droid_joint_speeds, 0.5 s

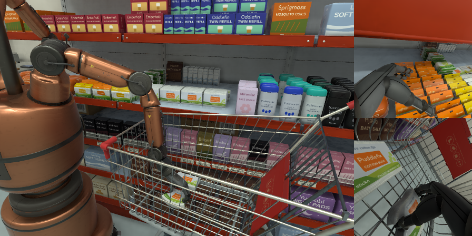R joints 61 86 -26 72 33 -26 8, 112 -637 561, -12 0 -99, -11 -99 1, 64, tips 13 -3 105, 17 73 106, 3 74 105, -10 71 102. L joints -10 25 -16 124 -79 -32 107, 480 58 1059, -4 -82 -57, -98 -8 17, 81, tips 13 10 103, 18 -89 104, 3 -89 105, -11 -90 102. Torso joints 155. Camera -588 -862 1243, 87 29 -39, 32 -95 0

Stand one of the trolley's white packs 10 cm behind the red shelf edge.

[-0.01, -0.17, 0.04, 0.20, -0.11, -0.05, 0.04, 0.22, 0.001, -0.002, -0.001, 0.000, 0.000, 0.000, 0.000, 0.000, 0.000, 0.000, 0.000, 0.000, 0.00, 0.00, 0.00, 0.00, 0.00, 0.00, 0.00, 0.00, 0.000, 0.000, 0.000, 0.000, 0.000, 0.000, 0.000, 0.000, 0.000, 0.000, 0.000, 0.000, 0.000]
